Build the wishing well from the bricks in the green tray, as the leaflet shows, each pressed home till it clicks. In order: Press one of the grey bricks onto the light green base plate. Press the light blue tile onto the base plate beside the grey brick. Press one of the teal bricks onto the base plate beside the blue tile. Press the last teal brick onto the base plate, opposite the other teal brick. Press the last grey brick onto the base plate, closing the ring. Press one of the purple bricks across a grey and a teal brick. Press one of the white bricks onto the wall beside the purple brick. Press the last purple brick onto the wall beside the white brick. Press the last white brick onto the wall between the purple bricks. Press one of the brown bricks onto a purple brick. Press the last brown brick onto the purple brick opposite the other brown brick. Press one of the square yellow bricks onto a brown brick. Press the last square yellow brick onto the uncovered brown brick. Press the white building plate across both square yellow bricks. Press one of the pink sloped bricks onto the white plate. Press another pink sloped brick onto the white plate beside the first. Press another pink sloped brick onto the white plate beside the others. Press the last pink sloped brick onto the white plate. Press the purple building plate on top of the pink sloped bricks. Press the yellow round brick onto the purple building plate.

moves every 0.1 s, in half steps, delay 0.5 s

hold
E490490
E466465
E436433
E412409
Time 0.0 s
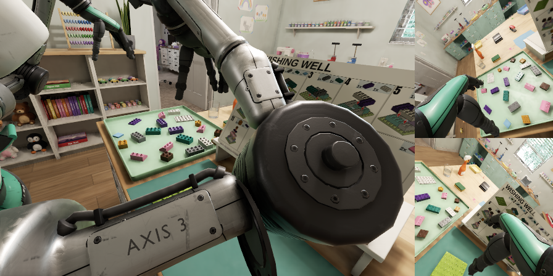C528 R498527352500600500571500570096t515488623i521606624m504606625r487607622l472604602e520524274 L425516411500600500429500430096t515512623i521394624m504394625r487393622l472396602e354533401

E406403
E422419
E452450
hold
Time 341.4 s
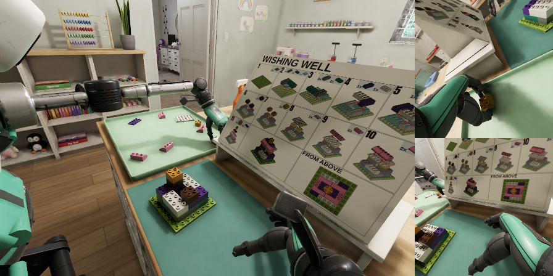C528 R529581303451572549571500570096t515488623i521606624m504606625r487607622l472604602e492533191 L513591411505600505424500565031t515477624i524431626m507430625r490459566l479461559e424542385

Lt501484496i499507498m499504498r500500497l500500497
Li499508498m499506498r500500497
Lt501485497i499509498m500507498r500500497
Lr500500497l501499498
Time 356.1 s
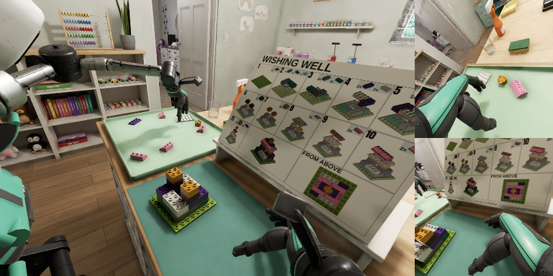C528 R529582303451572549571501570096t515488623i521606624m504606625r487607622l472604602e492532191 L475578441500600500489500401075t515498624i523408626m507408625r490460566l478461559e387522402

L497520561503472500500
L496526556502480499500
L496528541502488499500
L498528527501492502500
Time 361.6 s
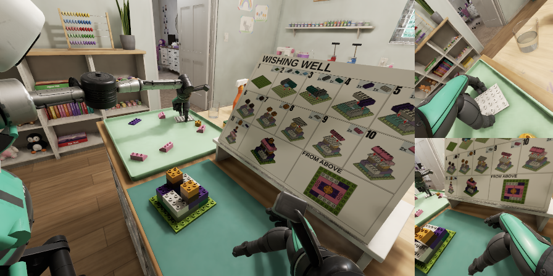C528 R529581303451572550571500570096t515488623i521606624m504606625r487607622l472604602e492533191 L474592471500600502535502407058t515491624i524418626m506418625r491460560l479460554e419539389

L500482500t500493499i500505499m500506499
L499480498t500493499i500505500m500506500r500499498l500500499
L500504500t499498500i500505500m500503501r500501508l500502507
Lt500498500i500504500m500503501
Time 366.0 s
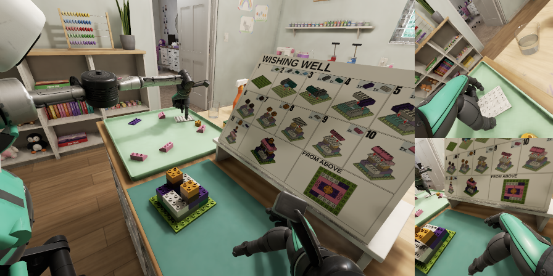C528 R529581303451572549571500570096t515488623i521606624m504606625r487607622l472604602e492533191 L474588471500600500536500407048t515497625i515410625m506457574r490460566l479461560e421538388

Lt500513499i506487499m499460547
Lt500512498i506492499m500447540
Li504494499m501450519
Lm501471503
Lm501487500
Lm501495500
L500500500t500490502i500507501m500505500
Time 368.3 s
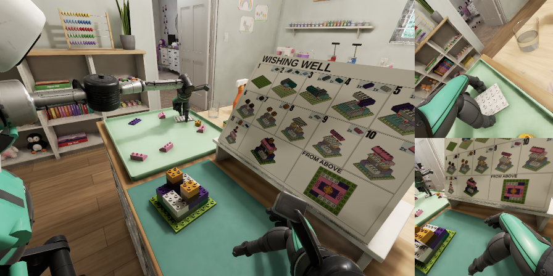C528 R529581303451572550571500570096t515488623i521606624m504606625r487607622l472604602e492533191 L474593471499600501536501407066t515493625i523412626m506412625r490460565l479461559e421540388

L500502500
L500504500
L500506500
Lt500502500
Lt500497500i500502500m500502500r500500499l500500499
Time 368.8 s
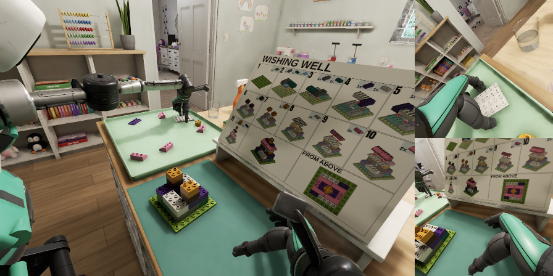C528 R529581303451572549571500570096t515488623i521606624m504606625r487607622l472604602e492533191 L474593471499600501536501407072t515497625i524410626m506409625r490460566l479461560e421540387

Lt500492500i500504500m500505500r500500497l500500498
Lt500487500i500506500m500507499l501500497
Lt500488500m500506500r500500497
Lt500501500i500497500m500498500r500500499l501500500
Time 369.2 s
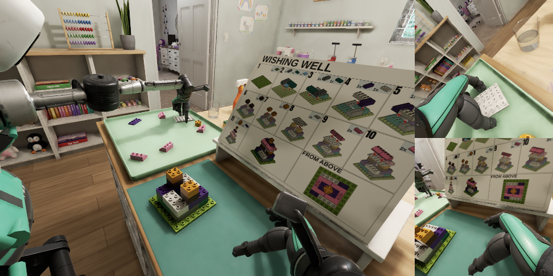C528 R529581303451572550571500570096t515488623i521606624m504606625r487607622l472604602e492533191 L474593471500600501536501407072t515497625i524410626m506409625r490460566l479461560e422540387

Lt500505500i500494500m500494501r500500502l500500502
Lt500506499r500500502
L500506500500500500500t500506499r500500502
Lr500500502l500500501
L500508500497500500500t500501500m500498500
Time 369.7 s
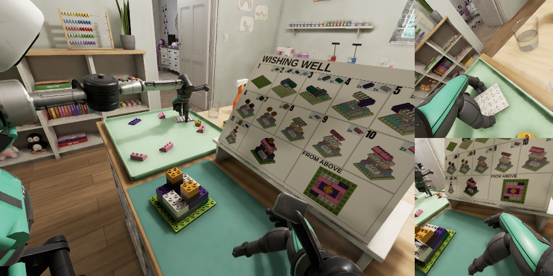C528 R529581302451572550571500570096t515488623i521606624m504606625r487607622l472604602e492533191 L474593471500600500536500407062t515492625i524415626m506415625r490460563l479461557e422540387

Lt500499500m500498500r500500501
hold
L498506501i500501500m500498501
Lt500499500
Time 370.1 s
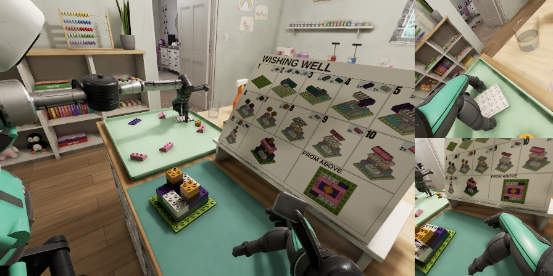C528 R529581303451572550571500570096t515488623i521606624m504606625r487607622l472604602e492533191 L474593471500600501536501407073t515498624i524410626m506411625r490460565l479461559e421540387

Lm500497501
hold
hold
Lt500494501i500504500m500503501
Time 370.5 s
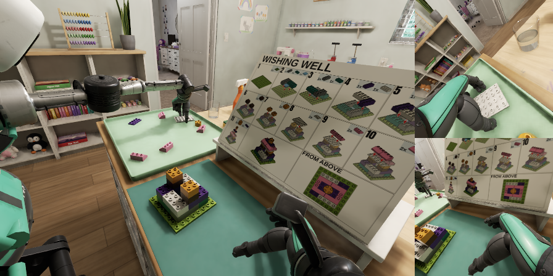C528 R529581303451572550571500570096t515488623i521606624m504606625r487607622l472604602e492533191 L474593471500600500536500407073t515498624i524409625m506411625r490460566l479461559e423541386

L500508500t500493501i500505500m500505501
Lt500494500
Li500505500m500505500
Lt500496500i500505500
Lt500495500i500505500
Lt500499500i500499500m500505500
Li500499500m500505500
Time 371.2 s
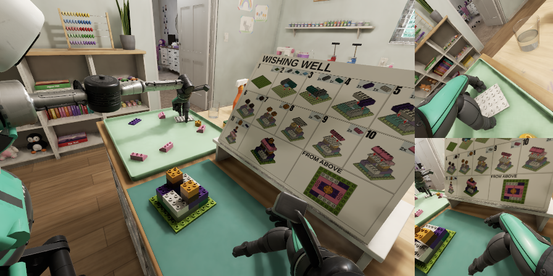C528 R529581303451572550571500570096t515488623i521606624m504606625r487607622l472604602e492533191 L474593471500600500536500407067t515494625i524413625m506412625r490460566l479461559e423541386

hold
Lt500498500i500501500m500501500
Lt500494500i500503500m500502500r500500499l500500499
Lt500490500i500505500m500504500r500500497l500500497
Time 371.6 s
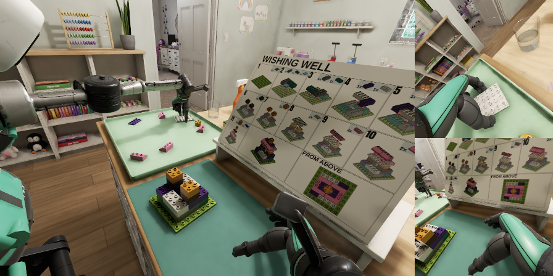C528 R528581303451572550571500570096t515488623i521606624m504606625r487607622l472604602e492533191 L474593471500600500536500407061t515491624i524416625m506415625r490460566l479461559e424541386

Ll501500497
Lr500500497
Li499505500m500505500r500500497l501499497
hold
Lt501493500m500504500r500500497
Lr500500497l500500498
hold
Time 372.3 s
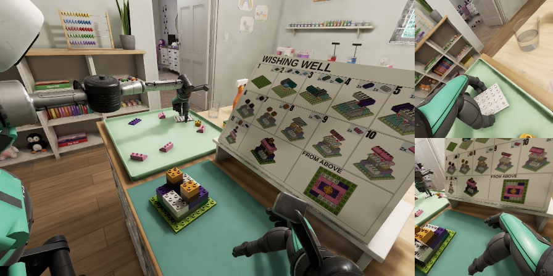C528 R528581303451572550571500570096t515488623i521606624m504606625r487607622l472604602e492533191 L474593471500600500536500407059t515490624i524416625m506416625r490460563l479461557e424541386

L500502500500500500500
L500504500i500504500r500498499l500499500e487498513
L499506498
L499504498
L499502498
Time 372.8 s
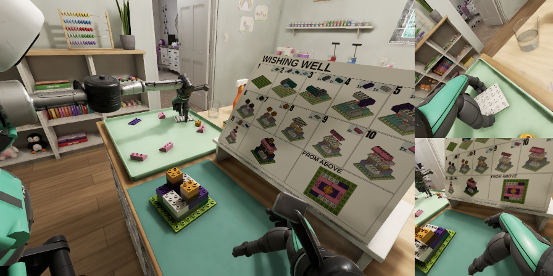C528 R529581303451572550571500570096t515488623i521606624m504606625r487607622l472604602e492533191 L474593471500600500536500407059t515490624i524416625m506416625r490460559l479460553e424541386

L502500499
hold
L500498500
L499496498
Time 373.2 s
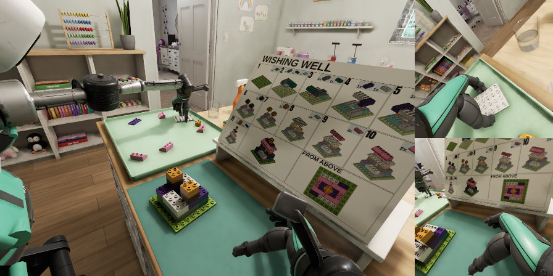C528 R529581303451572550571500570096t515488623i521606624m504606625r487607622l472604602e492533191 L474593471500600500536500407059t516490625i524416625m507416625r490458558l479459553e420540388

L500496500
Lt500493499i500505499m500504499
Lt500493499m500504499
Li500504500
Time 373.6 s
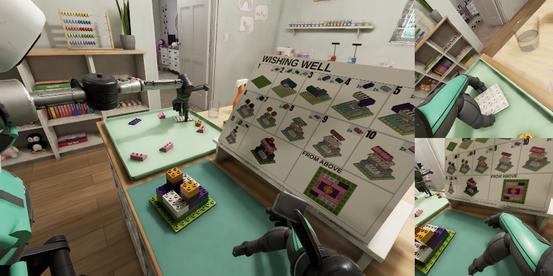C528 R529581303451572550571500570096t515488623i521606624m504606625r487607622l472604602e492533191 L474592471500600500536500407058t515490625i524417625m507416625r490458558l479459553e421540388

L499500498t500495500
L500496500t500499500i500501500m500501500r500501502l500500502
L500492500t500505500i500497500m500497500r500501504
L500488500t500508500i500495500m500495501l500502505
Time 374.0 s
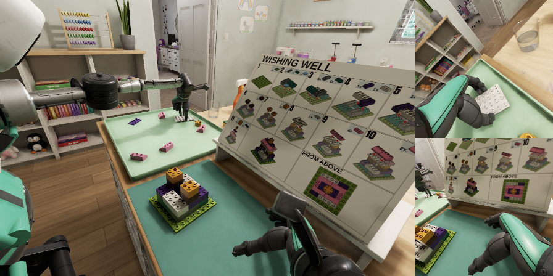C528 R529581303451572550571500570096t515488623i521606624m504606625r487607622l472604602e492533191 L474592471500600500536500407051t516485624i524419625m506419625r490458558l479459553e421539388

L498486501i500495500m500495501
Lr500500502l500501504
hold
Lr500500502
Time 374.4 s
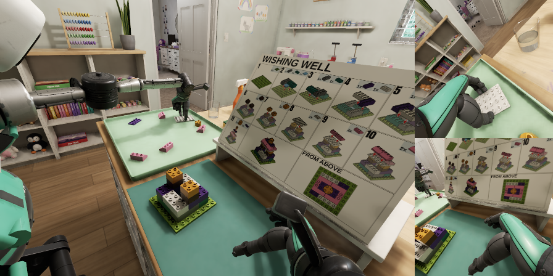C528 R529581303451572549571500570096t515488623i521606624m504606625r487607622l472604602e492533191 L474591471500600500536500407048t515484624i524420625m506420625r490459559l479459553e420539388

Lr499500502
hold
Lt499503500i498502500m498502500r500500502
Lt499502501i498503500m498504500
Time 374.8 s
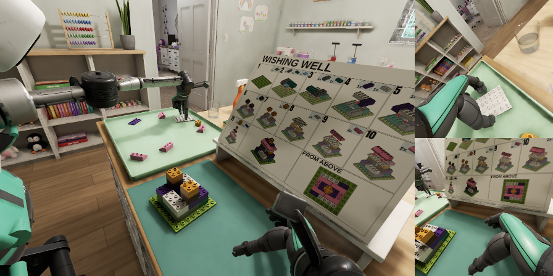C528 R529581303451572550571500570096t515488623i521606624m504606625r487607622l472604602e492533191 L474589471500600500536500407061t515491624i524415625m507415625r491459562l479461558e420538389

Lt499502501i498503500
Lt499502501i499503500m499504500
Lt499504500i499503500
Lt499506500i499503500
Lt499506500
Lt499505500
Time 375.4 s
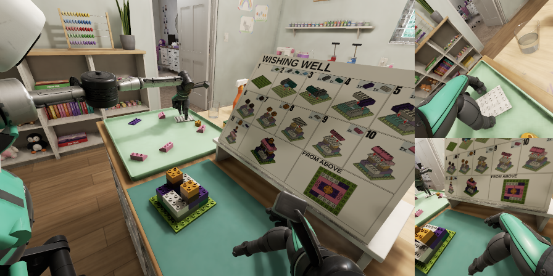C528 R529581303451572549571500570096t515488623i521606624m504606625r487607622l472604602e492533191 L474589471500600500536500407062t515494625i522417625m505418626r490459566l478461559e420538388

Lt499505499
hold
hold
hold
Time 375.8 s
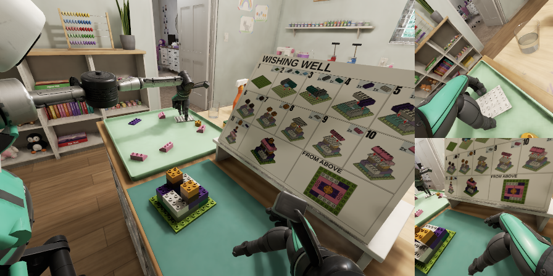C528 R529581303451572549571500570096t515488623i521606624m504606625r487607622l472604602e492533191 L474589471500600500536500407065t513501625i521421625m504420626r490459566l478461559e420538388

L498500504500502500500
L499502508503504500500
L501504507503504500500
L500504503
L500506500
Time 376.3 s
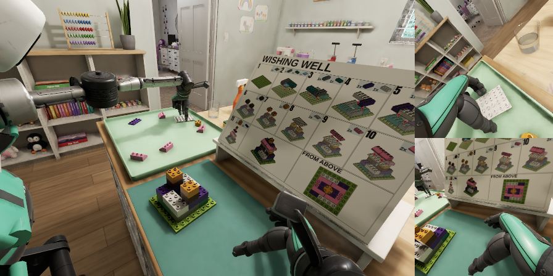C528 R529581303451572549571500570096t515488623i521606624m504606625r487607622l472604602e492533191 L474589471500600500536500407069t513505624i521421625m504421626r490459566l478461559e420538388

L498508501
L498508501
L500506500
L500506500
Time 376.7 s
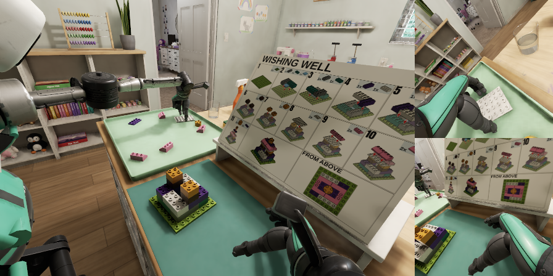C528 R529581303451572549571500570096t515488623i521606624m504606625r487607622l472604602e492533191 L474590472500600501534501406069t513505624i521421625m504421626r490459566l478461559e421539388

L499504498
L499502498
hold
hold
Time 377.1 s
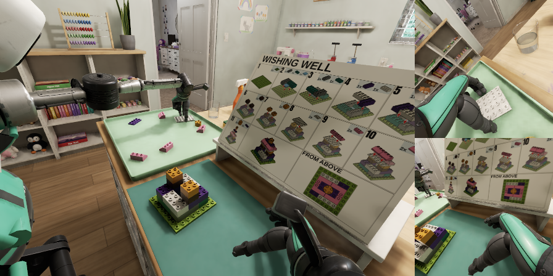C528 R529581303451572549571500570096t515488623i521606624m504606625r487607622l472604602e492533191 L474592473500600501534501406069t513505624i521421625m504421626r490459566l478461559e421540388

hold
hold
L500500500
L500502500
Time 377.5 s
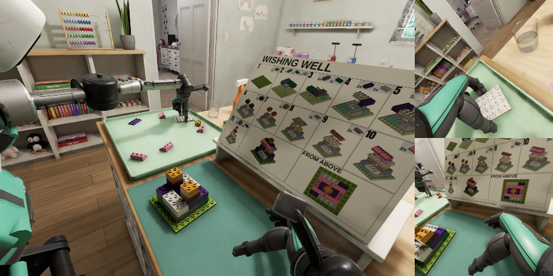C528 R529581303451572549571500570096t515488623i521606624m504606625r487607622l472604602e492533191 L474592472500600501534501406069t513505624i521421625m504421626r490459566l478461559e420540388

L500504500
L500504500
L500506500
hold
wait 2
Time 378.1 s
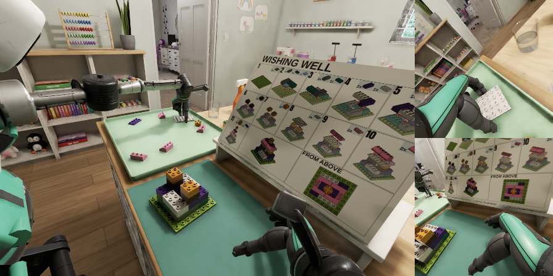C528 R529581303451572549571500570096t515488623i521606624m504606625r487607622l472604602e492533191 L474593473500600501534501406069t513505624i521421625m504421625r490459566l478461559e421540387

L500502500500500500500t500499500
L499504498t500499501i501501501
hold
Lt500499501i501502501
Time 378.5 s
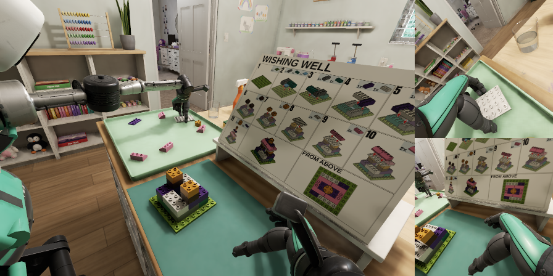C528 R529581303451572550571500570096t515488623i521606624m504606625r487607622l472604602e492533191 L474593473499600502534502406069t513505624i521421625m504421625r490459566l478461559e422541387

Lt500499500i500501500
Lt500502499i500500499
Lt500502499i500505499m500504500
Li500504500m499503501
Lt500501499
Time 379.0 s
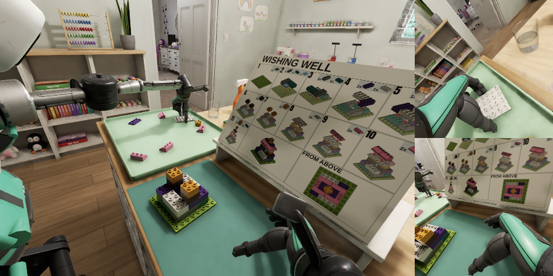C528 R528581303451572550571500570096t515488623i521606624m504606625r487607622l472604602e492533191 L473593473500600502534502406068t513504625i522421626m504421625r490459566l478461559e420540389

hold
Lt500500499m499501500
Lt500499500
Lt500499501
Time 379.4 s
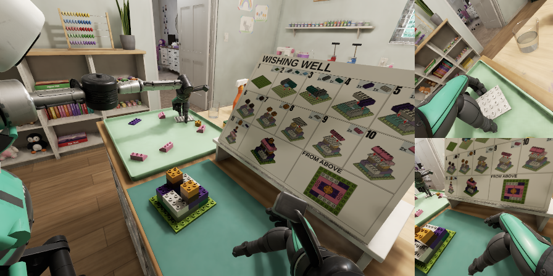C528 R529581303451572550571500570096t515488623i521606624m504606625r487607622l472604602e492533191 L473593473499600502534502406068t513505624i522424625m504421625r490459566l478461559e420540389

Lt500499501
Li500501500
Li500502500
Li500503500
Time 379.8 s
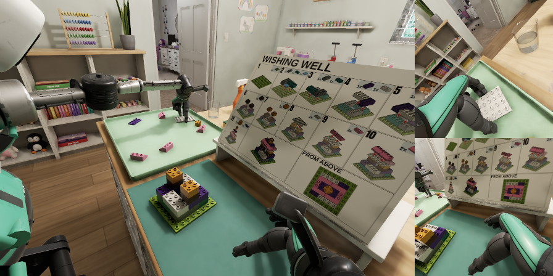C528 R529581303451572550571500570096t515488623i521606624m504606625r487607622l472604602e492533191 L473593473499600502534503406067t513506623i521425626m503422626r490459566l478461559e420540389

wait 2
L500504497501500502500
hold
Li500502500
Li500502500
Lt499500500i500503500
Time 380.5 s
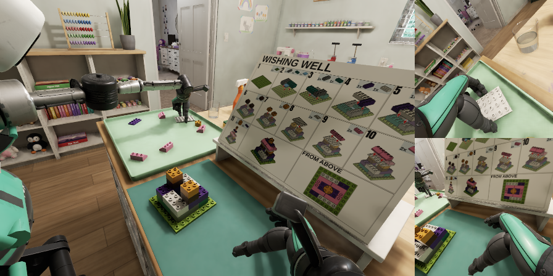C528 R529581303451572550571500570096t515488623i521606624m504606625r487607622l472604602e492533191 L473593473499600502534502406066t513505624i522426626m503422626r490459566l478461559e420540389

hold
hold
Lt499500499
hold
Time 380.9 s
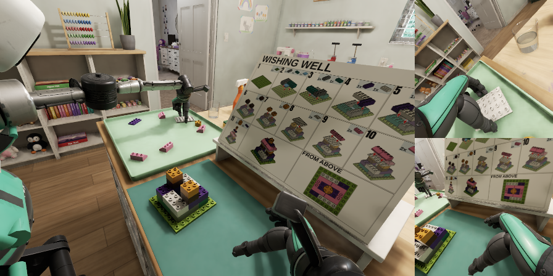C528 R529581303451572550571500570096t515488623i521606624m504606625r487607622l472604602e492533191 L474593472499600503534503406064t513505624i522428626m503423626r490459566l478461559e419540389

hold
Lt499500500
Lt500498501
L500500500
Lt500497501
Lt500497501i500503499
hold
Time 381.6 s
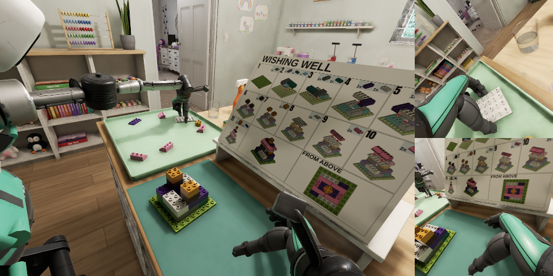C528 R529581303451572550571500570096t515488623i521606624m504606625r487607622l472604602e492533191 L474593472499600503534504406065t512505623i522428626m503423626r490459566l478461559e419540389

Li500503500
Li500504500m501505500
Li501504500m500504501
Lt501498501m500504501
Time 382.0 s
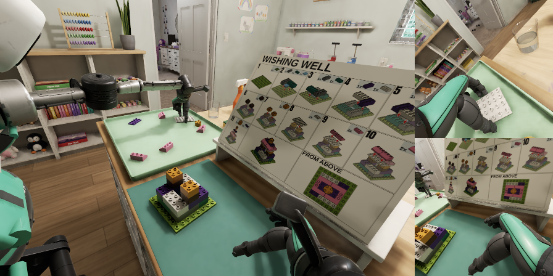C528 R529581303451572549571500570096t515488623i521606624m504606625r487607622l472604602e492533191 L474593472499600503534503406063t512504624i522429626m503423626r490459566l478461559e419540389

Lm500504501
Lm500504501
Lt501497500m500504501
Lt500501499m500504501
hold
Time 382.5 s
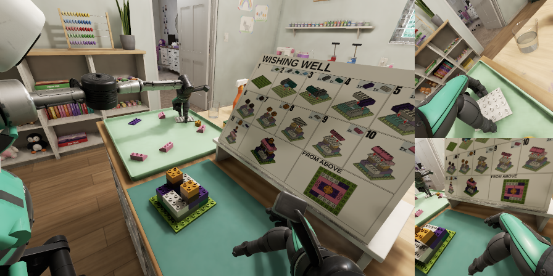C528 R529581303451572550571500570096t515488623i521606624m504606625r487607622l472604602e492533191 L474593472499600503534503406061t512505624i522430626m503426626r490459566l478461559e419540389

hold
Lt500497501i500502500m500506500
Lt500494501i500502500
Lt500492502i500502500
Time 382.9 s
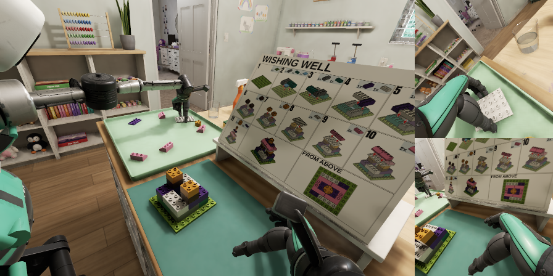C528 R529581303451572550571500570096t515488623i521606624m504606625r487607622l472604602e492533191 L473592472499600503534504406060t512505625i523431626m503429628r490459566l478461559e419540389

Lt500491502i500502500
Lt500498501i500495500
Lt499499501i500496500
Lt499501500m501506499
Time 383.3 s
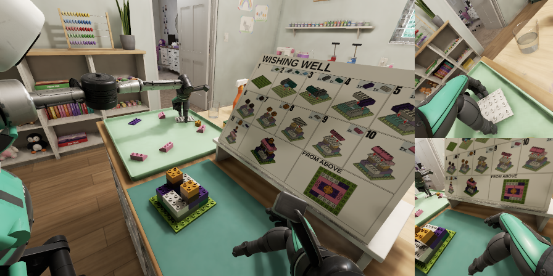C528 R529581303451572550571500570096t515488623i521606624m504606625r487607622l472604602e492533191 L473592473499600504534504406060t512507624i523433626m503431629r490459566l478461559e419540389

Lt499503499i500498500
Lt499505499i500499500
Lt499505498m500504499
Li500501500m499501499
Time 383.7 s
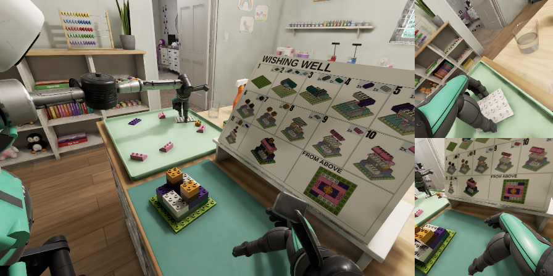C528 R529581303451572550571500570096t515488623i521606624m504606625r487607622l472604602e492533191 L473592472499600503534504406058t512505625i523432626m503431629r490459566l478461559e419540389

Lt500499500m499498499
Lt501497501m498495500
Lm499493502
Lm499493502
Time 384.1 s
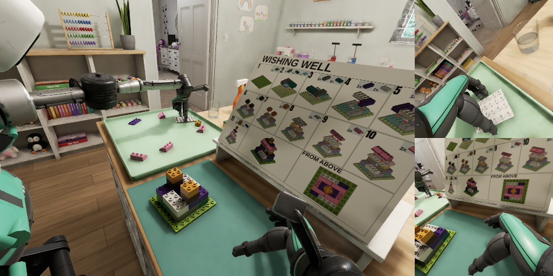C528 R528581303451572550571500570096t515488623i521606624m504606625r487607622l472604602e492533191 L473592473499600503534504406064t511510623i523428626m503434629r490459566l478461559e419540389

Lt501496501m501495502
Lt500498501m502496502
L498502501m502498502
L501498502500504500500t500501500m502500501
